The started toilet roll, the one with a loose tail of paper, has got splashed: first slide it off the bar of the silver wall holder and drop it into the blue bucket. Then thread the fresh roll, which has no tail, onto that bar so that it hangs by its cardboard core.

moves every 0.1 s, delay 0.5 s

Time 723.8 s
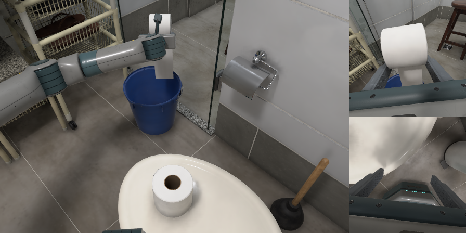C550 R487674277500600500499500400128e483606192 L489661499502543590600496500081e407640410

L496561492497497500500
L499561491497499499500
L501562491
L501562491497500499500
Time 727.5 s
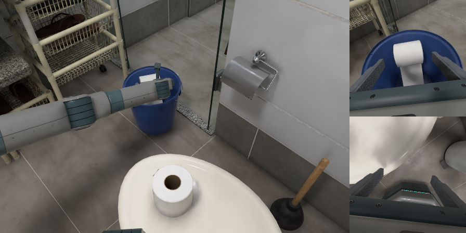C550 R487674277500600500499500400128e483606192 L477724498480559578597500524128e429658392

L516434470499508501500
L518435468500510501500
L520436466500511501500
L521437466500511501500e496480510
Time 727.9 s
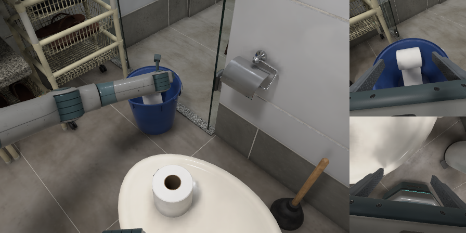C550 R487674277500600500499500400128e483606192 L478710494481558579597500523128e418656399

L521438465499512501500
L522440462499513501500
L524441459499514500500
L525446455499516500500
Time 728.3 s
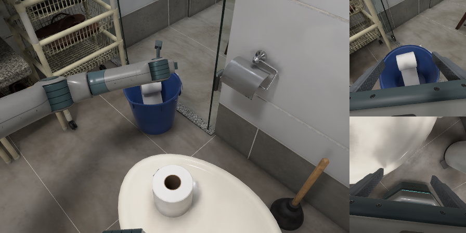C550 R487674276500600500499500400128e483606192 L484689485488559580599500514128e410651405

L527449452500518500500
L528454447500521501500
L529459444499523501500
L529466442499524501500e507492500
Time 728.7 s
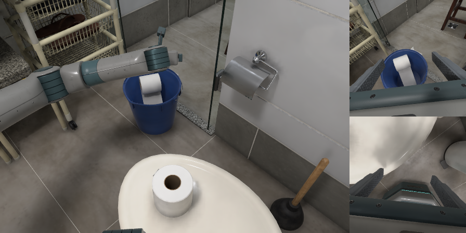C550 R487674277500600500499500400128e483606192 L491669474499559581600501500128e409644409

L529472442499524501500
L528477442499525501500
L526482441499525501500
L523485442499525501500
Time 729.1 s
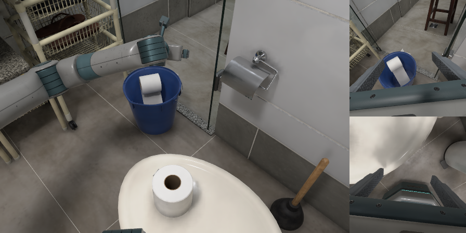C550 R487674277500600500499500400128e483606192 L500652459515560579598502480128e410640409

L520488442499525501500
L517489443499525501500
L513491444499525501500
L508492444499525501500e494497503
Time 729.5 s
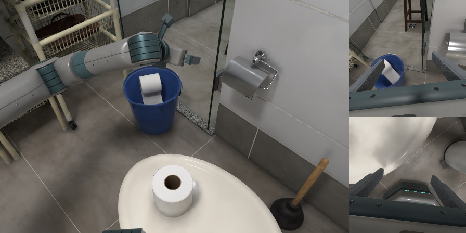C550 R487674277500600500499500400128e483606192 L510643440534561572589503455128e412638409

L504494445499525501500
L499496446498525501500
L496498446498525501500
L491499447498525501500
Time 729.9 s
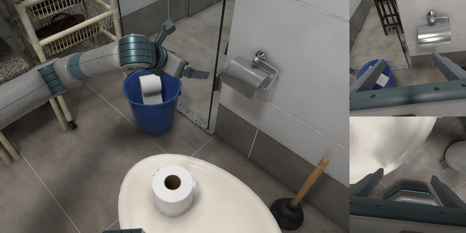C550 R487674277500600500499500400128e483606192 L517639421552562559573504431128e413639409

L487500447499525501500
L483501448499525501500
L480503448499525501500
L478504449499525501500
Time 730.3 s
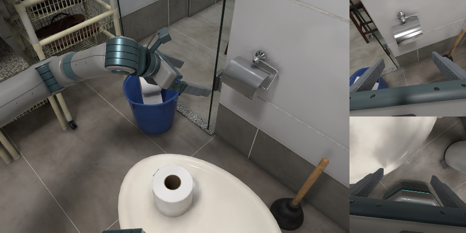C550 R487674277500600500499500400128e483606192 L519637403566563541551504414128e411637410

L476504449499525501500
L476504449498525501500
L475504449498525502500
L474505449499525502500
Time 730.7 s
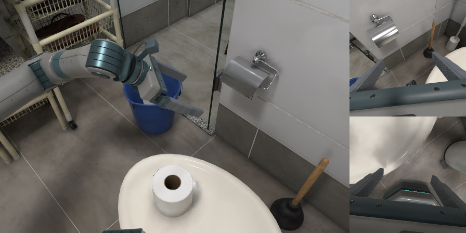C550 R487674277500600500499500400128e483606192 L516637386574564521524504403128e405636412

L474504450499525501500e489502502
L474504451499525501500e494506500
L475504453499524501500
L478503460499520501500
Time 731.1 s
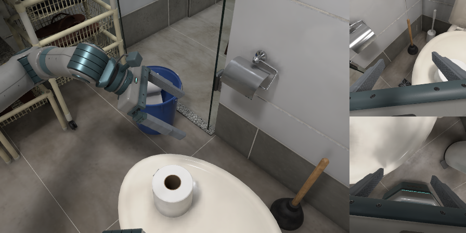C550 R487674277500600500499500400128e483606192 L509639369576565499496503400128e397632415

L482502468499516501500
L489501480
hold
hold
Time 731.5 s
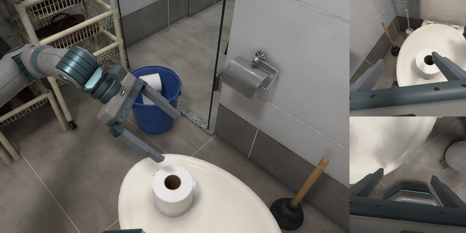C550 R487674277500600500499500400128e483606192 L501641352572566477469502405128e393632416

L499499499500501500500
L499499499
hold
L501503498
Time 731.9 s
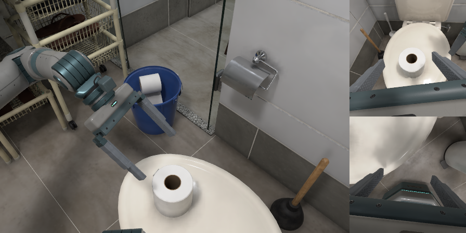C550 R487674277500600500499500400128e483606192 L495642341565567464451501413128e393633416

L504512496499500499500
L509523493
L513533489499500499500
L515537488499500498500
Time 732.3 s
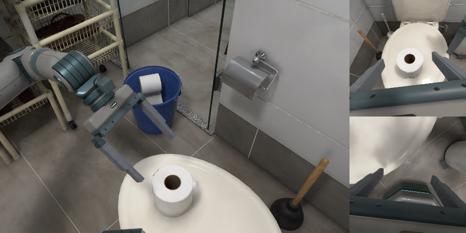C550 R487674277500600500499500400128e483606192 L495642340564567462449500414128e393633416

L516535487
L515532488e510534485
L516528488
L515525489
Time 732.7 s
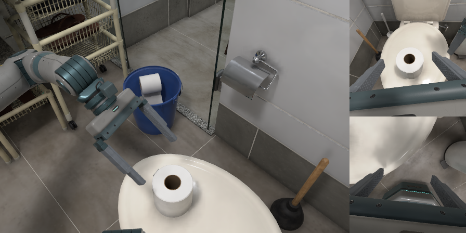C550 R487674277500600500499500400128e483606192 L496646339565566462449500414128e394636415

L514521490
L510515493
hold
L502502498
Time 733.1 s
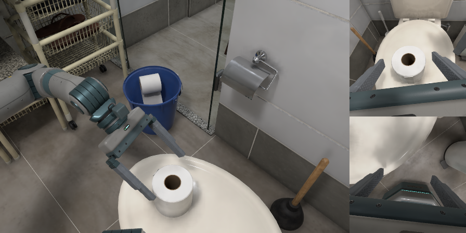C550 R487674277500600500499500400128e483606192 L501658336565565461449500414128e396647411

hold
hold
hold
hold
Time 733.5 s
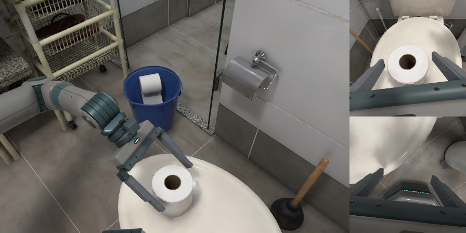C550 R487674277500600500499500400128e483606192 L506666333565565461449500414128e400654407

hold
L500499500
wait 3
L499499500500500500460
L499499500500500500460
L499499500500500500461
hold
L499498500
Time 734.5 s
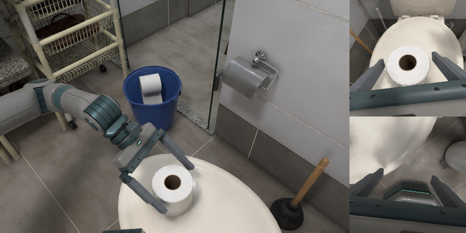C550 R487674277500600500499500400128e483606192 L507667332566565461449500414128e401655406

L499490501
L500479503
L500464508498499499500
L500455515496498499494
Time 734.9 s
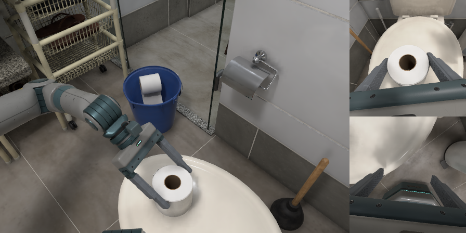C550 R487674277500600500499500400128e483606192 L507666332566565461449500414099e401655406

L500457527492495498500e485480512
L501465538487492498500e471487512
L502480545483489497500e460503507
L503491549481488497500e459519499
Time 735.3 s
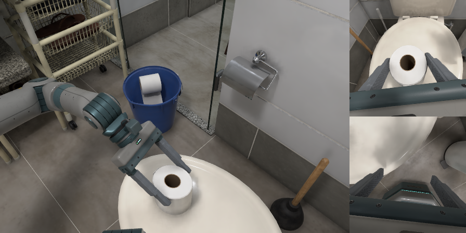C550 R487674277500600500499500400128e483606192 L507664333566565461449500414092e401654407

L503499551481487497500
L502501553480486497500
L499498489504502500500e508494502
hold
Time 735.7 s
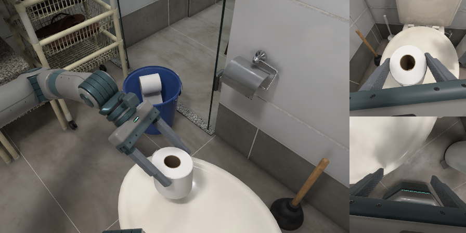C550 R487674277500600500499500400128e483606192 L507651340568560459453493412088e398647410

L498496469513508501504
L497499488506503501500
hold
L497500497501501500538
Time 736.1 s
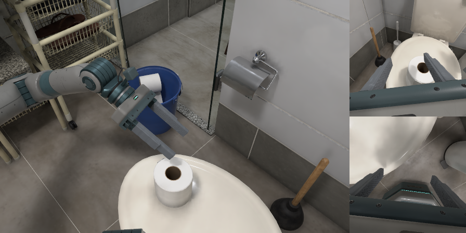C550 R487674276500600500499500400128e483606192 L508649357576549457465475410086e385655409

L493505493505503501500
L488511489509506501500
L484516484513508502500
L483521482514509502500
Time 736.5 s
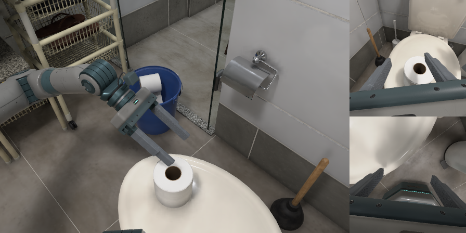C550 R487674277500600500499500400128e483606192 L508649350573553457460482410090e389650411

L489523481513508502500
L496525483510506501500
L504524485
L508523488503502500500
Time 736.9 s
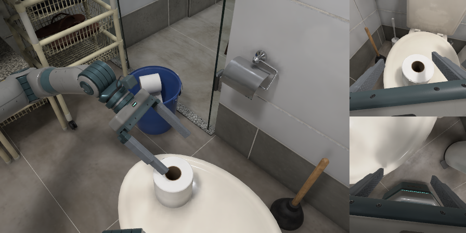C550 R487674277500600500499500400128e483606192 L506651349571556458458486410128e389649411

L510519490
L508514492
L505508495501500500500
hold
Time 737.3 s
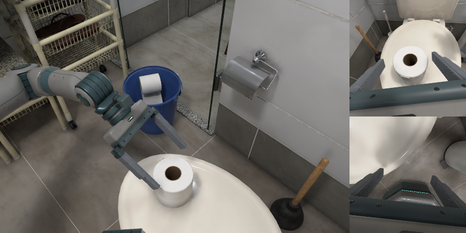C550 R487674276500600500499500400128e483606192 L502658343566563460450498413128e391646412

hold
hold
L500499499500500500460
hold
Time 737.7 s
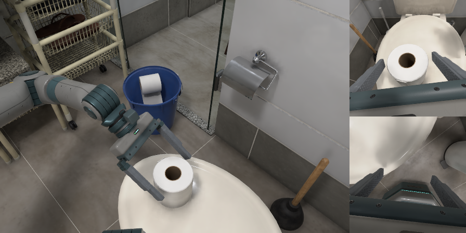C550 R487674277500600500499500400128e483606192 L505666339566564461448500414128e395651409

hold
hold
hold
hold
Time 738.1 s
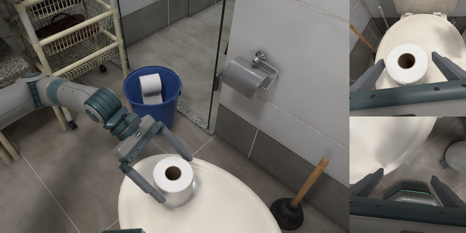C550 R487674277500600500499500400128e483606192 L506667339566565461449501414128e396652409

hold
hold
L499489502500500500493
L499478504
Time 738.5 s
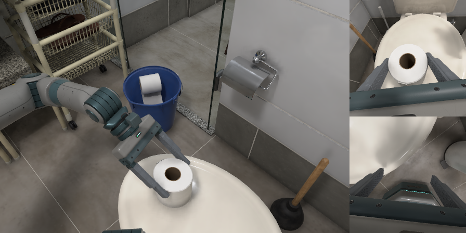C550 R487674277500600500499500400128e483606192 L506666339566565461448501414095e396652409

L500463509498499500500
L500455515496498500500e501480508
L501457526492495499506e488484509
L501465536487492497500e475495506
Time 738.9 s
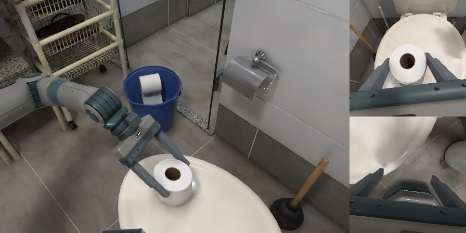C550 R487674277500600500499500400128e483606192 L506666339566565461448501414092e396652409

L502479542483489497500e469512500
L502491546481487497500
L502499547481486497500
L502502549481486497500
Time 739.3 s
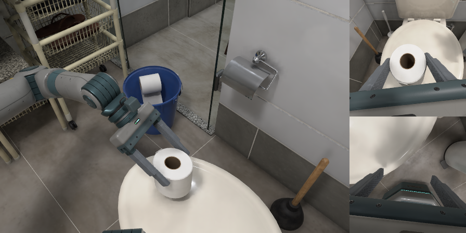C550 R487674277500600500499500400128e483606192 L506655342566564460450498414090e397647411

L502503549481486497500
L502503550480486497500
L502503549480486497500
L501503549480486497500
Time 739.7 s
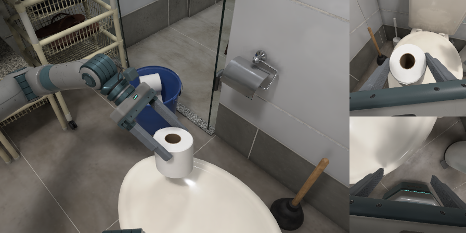C550 R487674277500600500499500400128e483606192 L507649356573554457460482410090e388648411

L501503549480486497500
L501503550480486496500
L502502550480486496500
L502503550480486497500
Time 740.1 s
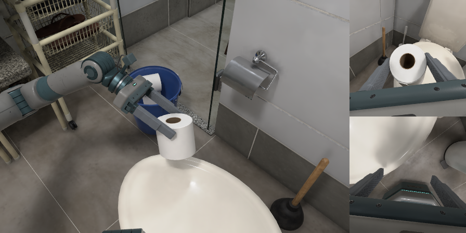C550 R487674277500600500499500400128e483606192 L508650372581541458473463411090e380661406

L502502550480486497500
L501503550480486497500
L501503550480486497500
L501503551480486497500
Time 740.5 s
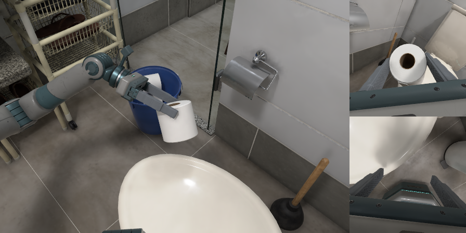C550 R487674277500600500499500400128e483606192 L508652389588529463484444419090e375671400

L501503551480487497500
L501503551480487496500
L502504551480486496500
L504505552480486497500
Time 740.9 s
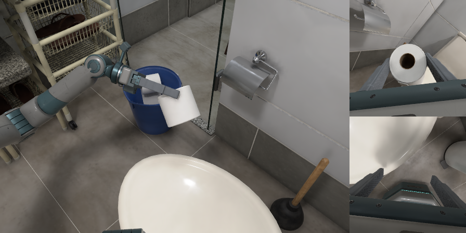C550 R487674277500600500499500400128e483606192 L508653406594518472494427432090e375678395

L509506554480486497500
L515507555481487497500
L521510553482488497500
L526511551484488498500
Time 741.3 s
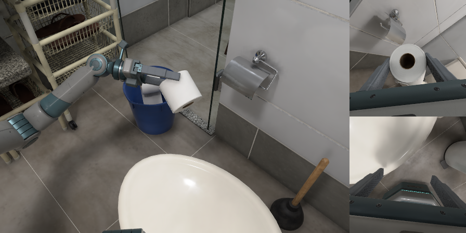C550 R487674277500600500499500400128e483606192 L509654423598509483499413450090e377681391

L530512548486489498500
L533512545487490499500
L535512544488491499500
L536511542489492499500
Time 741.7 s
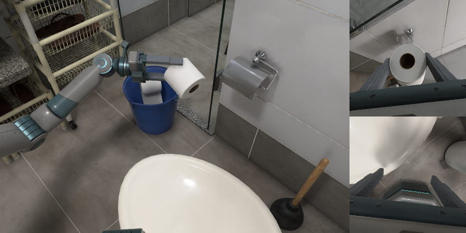C550 R487674277500600500499500400128e483606192 L512657441600503496502404471090e383682390

L534510535491493499500
L532508525493494499500
L528506513495496500500
L523503505
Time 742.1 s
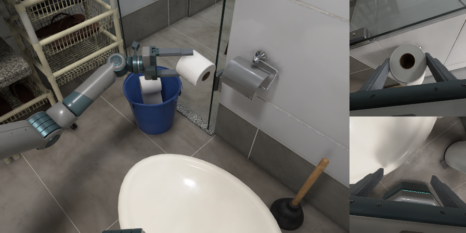C550 R487674277500600500499500400128e483606192 L522662457600501507502401488090e396679391

L515500500
hold
hold
hold
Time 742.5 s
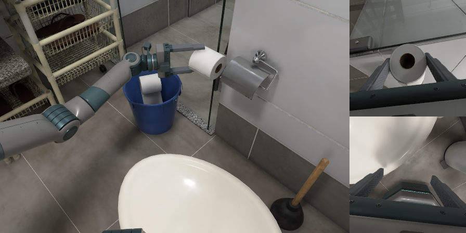C550 R487674277500600500499500400128e483606192 L533666468599500515500400498090e412671392

hold
hold
hold
L499497499
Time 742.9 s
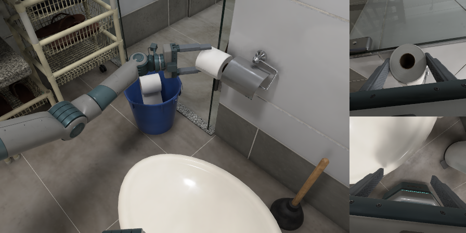C550 R487674277500600500499500400128e483606192 L538667469599501516501400500090e419668391

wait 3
L506497493500500499500
L512497488
L518497483
L519497481500500499500
L521497480500501499500
L522498479500503499500
L523498479500504499500
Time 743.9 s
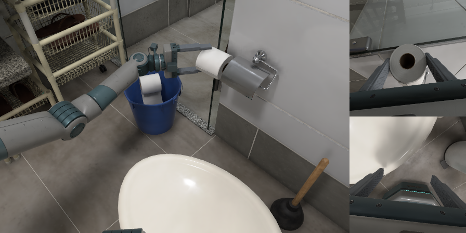C550 R487674277500600500499500400128e483606192 L539667469599501516501400500090e419668391

L523498479500505500500
L521499480500505500500
L518499482500505500532
L511499488
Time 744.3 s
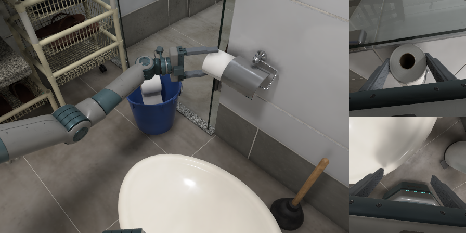C550 R487674277500600500499500400128e483606192 L545666463599500515500400500090e423669388

L506498493500502500500
hold
hold
L499498499
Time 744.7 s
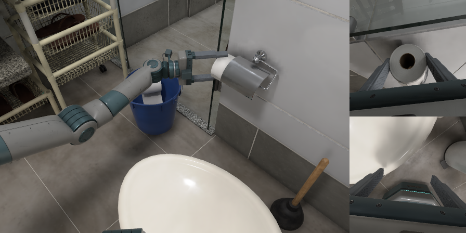C550 R487674277500600500499500400128e483606192 L553667457599500510500400500090e429666386

hold
hold
hold
hold
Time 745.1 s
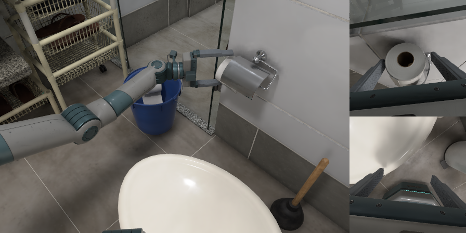C550 R487674277500600500499500400128e483606192 L556667454600499507499400500122e432664386

L494499504
L488499509
L483500514
L480500517
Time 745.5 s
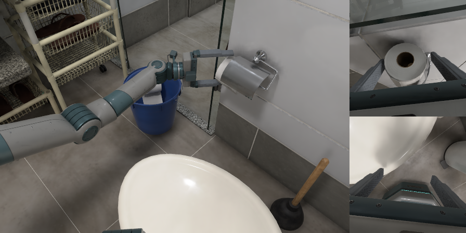C550 R487674277500600500499500400128e483606192 L556667454600500507500400500122e432664386

L481500516
L484500513
L490499507
hold
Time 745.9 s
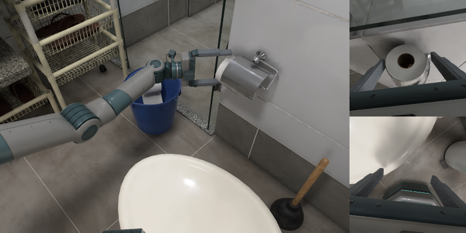C550 R487674277500600500499500400128e483606192 L554667455600500507500400500122e431664386

hold
L499498500500500500460
L499498499500500500460
L499498499500500500461
